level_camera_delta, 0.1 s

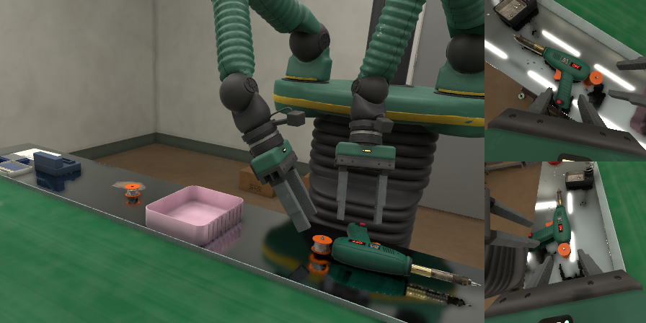R 135 302 658, 52 83 -19, -34 0 -94, 58. L 252 316 703, -7 92 -39, -99 0 17, 60. Camera 373, 2 29 96, 100 -5 0

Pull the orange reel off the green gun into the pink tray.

R500500500 L500514495500499500500
